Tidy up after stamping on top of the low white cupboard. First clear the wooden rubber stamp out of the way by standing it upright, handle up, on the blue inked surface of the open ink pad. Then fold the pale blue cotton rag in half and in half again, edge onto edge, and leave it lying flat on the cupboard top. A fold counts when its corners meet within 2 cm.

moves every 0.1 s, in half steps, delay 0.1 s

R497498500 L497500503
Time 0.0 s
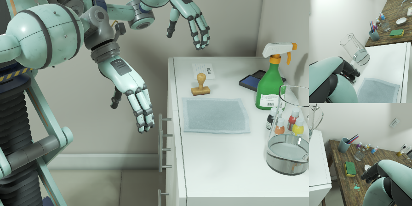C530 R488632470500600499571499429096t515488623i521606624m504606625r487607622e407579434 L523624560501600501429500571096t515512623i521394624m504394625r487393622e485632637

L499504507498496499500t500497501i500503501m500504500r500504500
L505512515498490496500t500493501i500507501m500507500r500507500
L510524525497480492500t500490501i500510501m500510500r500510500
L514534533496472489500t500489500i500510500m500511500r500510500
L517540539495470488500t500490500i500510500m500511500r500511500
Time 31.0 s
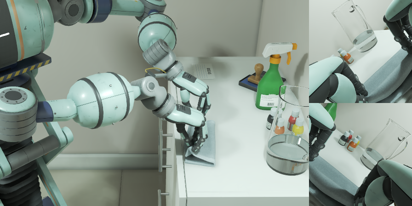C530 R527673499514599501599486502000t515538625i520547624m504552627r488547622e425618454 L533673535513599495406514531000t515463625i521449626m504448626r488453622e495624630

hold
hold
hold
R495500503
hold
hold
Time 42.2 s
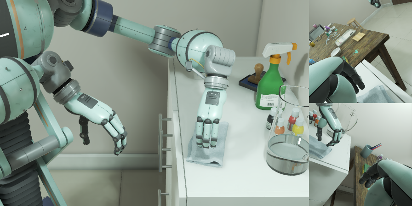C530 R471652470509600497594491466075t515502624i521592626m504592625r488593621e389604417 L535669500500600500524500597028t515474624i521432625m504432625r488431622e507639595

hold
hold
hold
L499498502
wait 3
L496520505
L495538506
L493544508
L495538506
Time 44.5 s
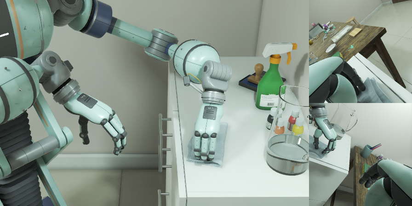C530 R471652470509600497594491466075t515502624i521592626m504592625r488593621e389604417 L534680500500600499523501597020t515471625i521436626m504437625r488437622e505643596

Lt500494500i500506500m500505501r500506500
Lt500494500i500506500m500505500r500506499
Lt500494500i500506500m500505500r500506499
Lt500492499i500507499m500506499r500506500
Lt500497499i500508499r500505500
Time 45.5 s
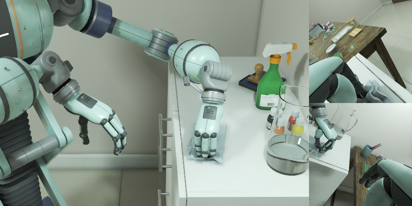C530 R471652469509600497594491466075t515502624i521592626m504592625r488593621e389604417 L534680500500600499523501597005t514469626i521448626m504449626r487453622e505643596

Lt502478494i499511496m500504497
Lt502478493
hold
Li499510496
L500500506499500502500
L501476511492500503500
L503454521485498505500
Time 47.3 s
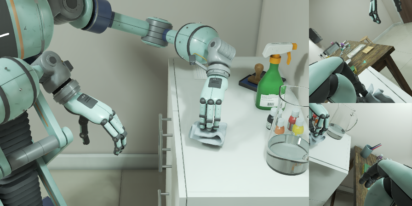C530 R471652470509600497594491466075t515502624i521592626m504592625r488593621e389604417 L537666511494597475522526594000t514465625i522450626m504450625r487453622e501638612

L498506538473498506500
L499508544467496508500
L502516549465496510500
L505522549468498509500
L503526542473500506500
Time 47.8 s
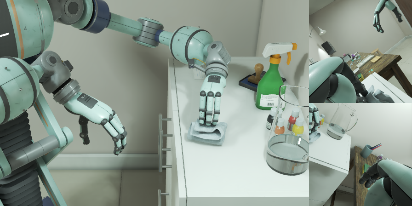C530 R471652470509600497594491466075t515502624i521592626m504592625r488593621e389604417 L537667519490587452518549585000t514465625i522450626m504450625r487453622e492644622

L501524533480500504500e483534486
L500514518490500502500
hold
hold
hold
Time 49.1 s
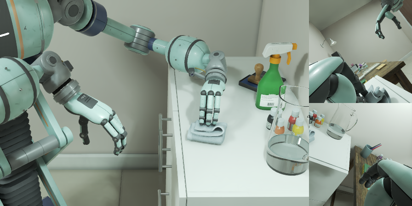C530 R471652469509600497594491466075t515502624i521592626m504592625r488593621e389604417 L538671525487579440516562577000t514464625i522449626m504450625r487453622e486650623

Lt501518500i500475501m500476501r498471501
Lt502524500i500472500m500474501r499470501
Lt501522500i500478498m501482500r501482499
Lt500511499m500490499r502490498
hold
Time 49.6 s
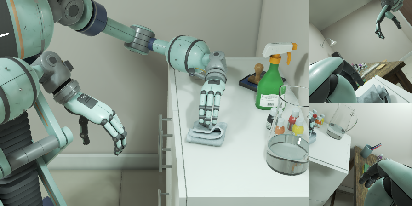C530 R471652469509600497594491466075t515502624i521592626m504592625r488593621e389604417 L538671525487579440516562577051t515486625i521420626m504421626r487422623e486650623

Lt500501500i500499500
Lm500499500
hold
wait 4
L499492507503500500500
L500480516507500498500
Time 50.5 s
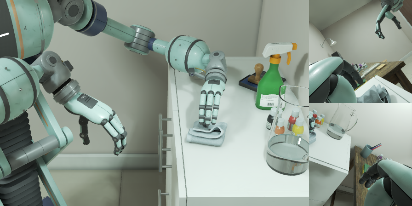C530 R471652469509600497594491466075t515502624i521592626m504592625r488593621e389604417 L538671525487579440516561577055t515489624i521418625m504418625r488418621e486650623

L500470521513500498500
L501466520517498496500
L499470513521500494500
L495478503527500494500
L494482495529500494500
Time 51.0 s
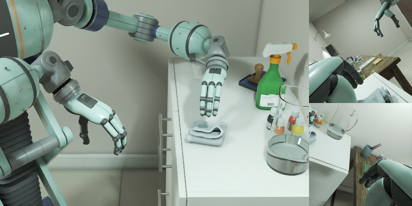C530 R471652470509600497594491466075t515502624i521592626m504592625r488593621e389604417 L538665528490588453518548586055t515489624i521418625m504418625r488418621e489641627

L494484492531500492500
L494484492532500494500
L492484491533500492500
L494486489532500491500
L495486488531500492500
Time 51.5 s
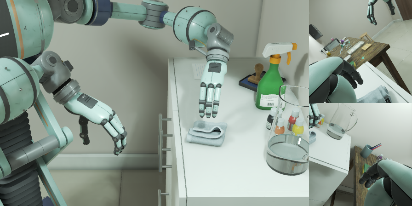C530 R471652469509600497594491466075t515502624i521592626m504592625r488593621e389604417 L538661526496598482520519596055t515489624i521418625m504418625r488418621e498627625

L495488488527500494500
L495488490518500494500
L495492496511500496500
hold
hold
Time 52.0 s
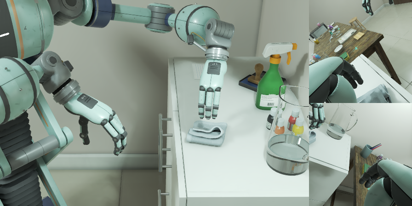C530 R471652469509600497594491466075t515502624i521592626m504592625r488593621e389604417 L538659524500600500521500598055t515489624i521418625m504418625r488418621e503627616

hold
hold
hold
L500500506
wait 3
L490506494507500498500
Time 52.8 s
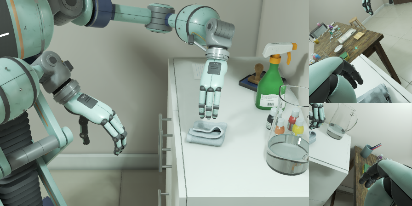C530 R471652469509600497594491466075t515502624i521592626m504592625r488593621e389604417 L538659524500600500521500598055t515489624i521418625m504418625r488418621e503627616

L482514481517500496500
L477522472527500494500
L477530469531500492500
L481542473531500492500
L489550482527500494500
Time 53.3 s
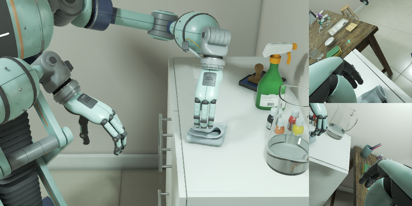C530 R471652469509600497594491466075t515502624i521592626m504592625r488593621e389604417 L534665519503598518520482596055t515489624i521418625m504418625r488418621e507631606

L494544498518500494500
L499530510511500496500
L503512521505500497500
L503498527
L505486531
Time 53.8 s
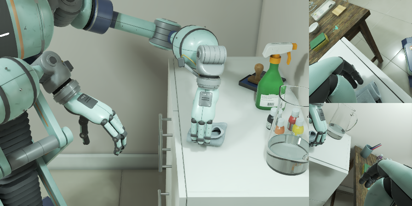C530 R471652469509600497594491466075t515502624i521592626m504592625r488593621e389604417 L534674519507594533519466592055t515489624i521418625m504418625r488418621e508634600

L504480532499500502500
L507480541493500502500
L509484548486500504500
L509492553483500504500
L510498556483498504500
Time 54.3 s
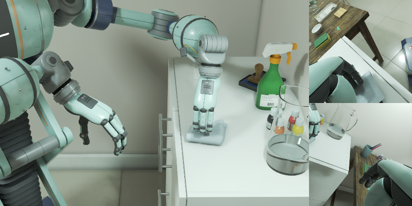C530 R471652469509600497594491466075t515502624i521592626m504592625r488593621e389604417 L536670528506596529520471594055t515489624i521418625m504418625r488418621e506629610

L509504553486498504500
L507508546487500502500
L503506530
L501502514497500500500
hold
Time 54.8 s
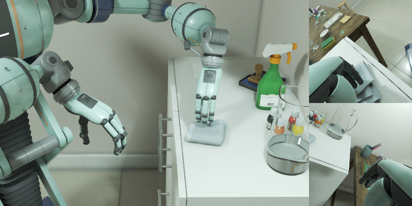C530 R471652470509600497594491466075t515502624i521592626m504592625r488593621e389604417 L538671539504598517520482596055t515489624i521418625m504418625r488418621e500620624

hold
L500498503493500502500t500498500i500502500m500502500r500502500
L503496505486500504500t500494500i500505500m500505500r500505500
L508494509476498506500t500491500i500508500m500508500r500508500
L512494510469498508500t500489500i500510500m500510500r500510500e496502505
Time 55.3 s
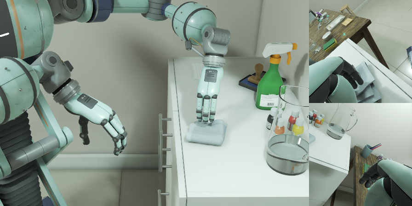C530 R471652469509600497594491466075t515502624i521592626m504592625r488593621e389604417 L538671539502599512521488597051t515487624i521420625m504420625r488420621e500619625

L514494515467500508500t500497500i500502500m500501500r500505500e496502505
L514494515467500508500t500493499i500504500m500502500r500504500
L512494513465500507500t499500500i500502500m500502500r500501500
L511494512465500507500t500501500i500501500m501500500r500502500
L509494514467500508500t500496499i500503499m500502499
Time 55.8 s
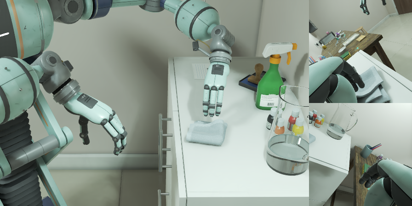C530 R471652469509600497594491466075t515502624i521592626m504592625r488593621e389604417 L543669539496598482520518596033t515476624i521429625m504428625r488429621e497613630

L511494512467500508500t500499500i500501500m500501500
L509494511465500507500t500498500m500501500
L511496509465498507500t501494499i500503500m500502500
L512496508467498508500t500500501i500500501m500501500e492596469
L509496505469500508500t500499500i500501500e493598459
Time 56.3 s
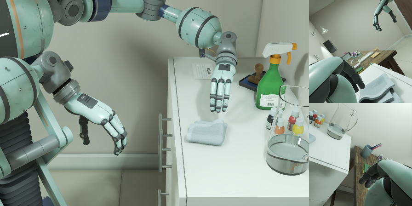C530 R471652469509600497594491466075t515502624i521592626m504592625r488593621e389604417 L547668539490587453518548586029t515474624i521431625m504429625r488430621e495623631

L506496502476500506500t500503501i500499500e496578459
L503496503485500502500t500502500m500501500
Li500499500
hold
L496498505
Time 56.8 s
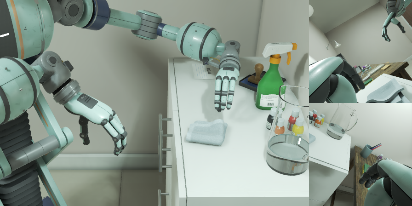C530 R471652469509600497594491466075t515502624i521592626m504592625r488593621e389604417 L550667538486577437516564575029t515475624i521431625m504431625r488430621e492638626

hold
L495502503t500498500i500502500m500501500r500501500
L493512496497498500500t500495500i500505500m500504500r500505500
L489522485496498502500
L489526480494500500500t500498500i500501500m500500501
L487524478494500500500t500494499i500503499m500501500
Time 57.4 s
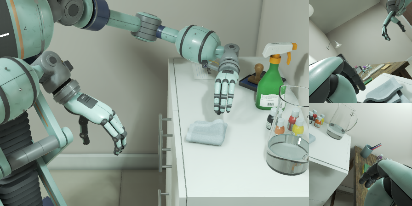C530 R471652469509600497594491466075t515502624i521592626m504592625r488593621e389604417 L549669536486576436515565574023t515472624i521435625m504434625r488434621e492640625

L487516478t499500500i500501500m500499500
L487508478t500495499i500503499m500502499
L489502480t500502500i500499500m500501500
L490502484m500502500
L492500491i500498501
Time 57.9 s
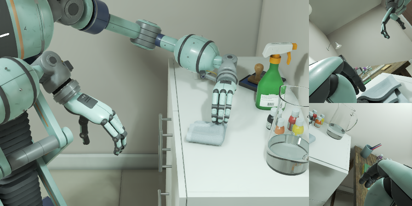C530 R471652469509600497594491466075t515502624i521592626m504592625r488593621e389604417 L547674530486574434515567573017t515468624i521437625m504435625r488435621e491645621

hold
hold
hold
L498498506t500498501i500504500m500503501r500503500
L499498507t500496501i500506500m500504501r500504500
L498496509t500496500i500506500m500505500r500504500
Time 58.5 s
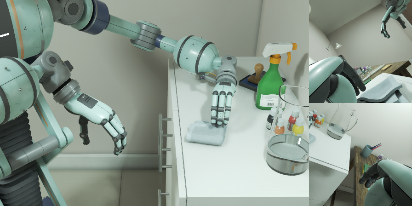C530 R471652469509600497594491466075t515502624i521592626m504592625r488593621e389604417 L547674528486574434515567573018t515470624i521437626m504437626r488437621e491645621

L498496509t500494500i500506500m500506500r500505500
L498496509t500494500i500506500m500506500r500504500
Lt500495500i500506500m500506500r500505500
L498498506t500495499i500507499m500506499r500505500
L496496505t500494500i500507499m500506500r500505500
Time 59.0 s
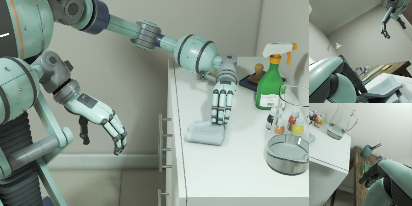C530 R471652469509600497594491466075t515502624i521592626m504592625r488593621e389604417 L547673529486574434515567573002t515463625i521446626m504446626r488444622e491645621

L496484505i500507498m500506499r500505500
L496472507t500496499i499504499m500502499r500505500
L498474514t501489496i498508497m500504497r500505500
L500488521t502483494i498511496m501506497
L502502523t502480493i499513495m501506497
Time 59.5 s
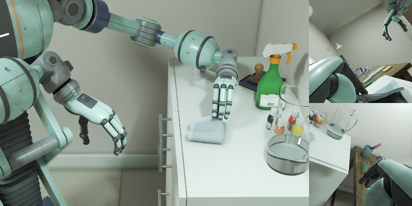C530 R471652469509600497594491466075t515502624i521592626m504592625r488593621e389604417 L547669531486574434515567573000t514464626i521448626m504449626r488452622e491643623

L501514520
L500520516
L497520513
L496512507
L495504503
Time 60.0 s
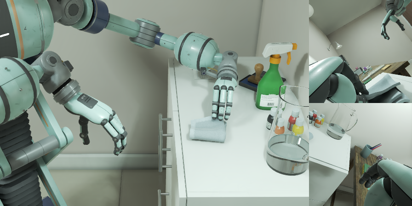C530 R471652469509600497594491466075t515502624i521592626m504592625r488593621e389604417 L548673535486574434515567573000t514463625i523449626m505449626r488453622e491644623

hold
hold
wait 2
L500488506500504500500
L505478507500510500500
L508480509500514500500
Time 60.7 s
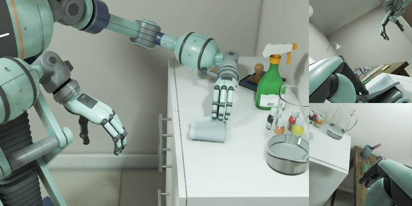C530 R471652470509600497594491466075t515502624i521592626m504592625r488593621e389604417 L549672535485574435517567572000t514463625i523449626m505449626r488453622e491644623

L509492511500518500500
L509502511500516500500i497511496
L505506510500514500500
L501512508500510500500
L499514504
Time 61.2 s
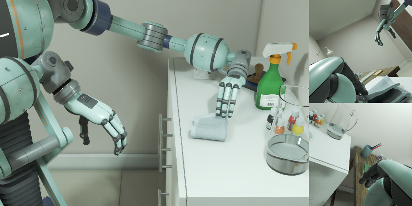C530 R471652469509600497594491466075t515502624i521592626m504592625r488593621e389604417 L551672537476574438526567569000t514463625i522449626m505450626r488453622e497644614

L497510503
hold
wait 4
Lt503483494i499509497m500504498r500499500
Lt502492497i499500499m500497499r499493501
Lt501503499i499491500m500490500r500486500
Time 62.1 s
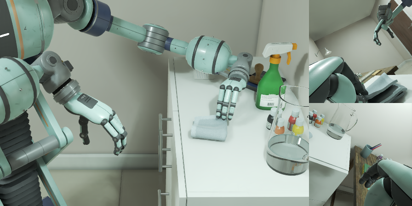C530 R471652469509600497594491466075t515502624i521592626m504592625r488593621e389604417 L552674537475574438527567569000t514463625i522449626m504450626r488453622e498644612

Lt501507499i499489499m500488500r500489500
Lt501509500i499488499m500490500r500491499
Lt501506500i500493500m500495500r500495500
Lt500502500i500498500
hold
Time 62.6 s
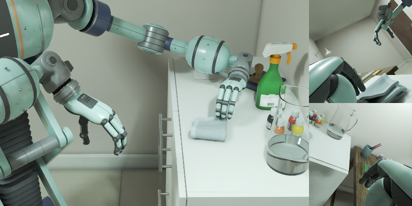C530 R471652469509600497594491466075t515502624i521592626m504592625r488593621e389604417 L552674537475574438527567569019t515470624i521436625m504436625r487438621e498644612

L496496505i500501500
hold
hold
hold
L496498510
L500498521
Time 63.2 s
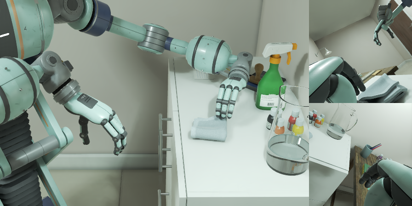C530 R471652469509600497594491466075t515502624i521592626m504592625r488593621e389604417 L552673538475574438527567569019t515470624i521437625m504436625r488437622e498644612

L501494530501500498500
L499490531504498498500e510486498
L494480532508494497500e503478518
L485466529512490495500e494466540
L482462527515488495500e492462543
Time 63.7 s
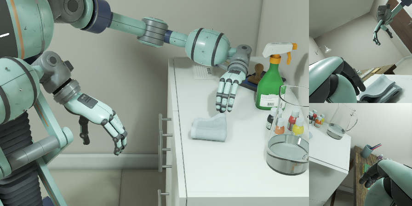C530 R471652469509600497594491466075t515502624i521592626m504592625r488593621e389604417 L552671544478577441526563573019t515470624i521437625m504436625r488437622e497640617

L482468521512490495500
L485478514508494497500
hold
hold
hold
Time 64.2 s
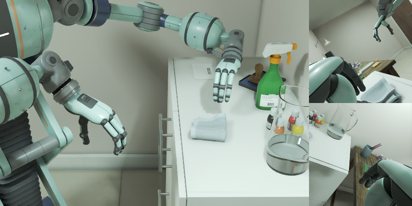C530 R471652469509600497594491466075t515502624i521592626m504592625r488593621e389604417 L550665547484583447524556579019t515470624i521437625m504436625r488437622e494631628

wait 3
L493498505
hold
hold
L490498499508498497500
L489498491518498494500
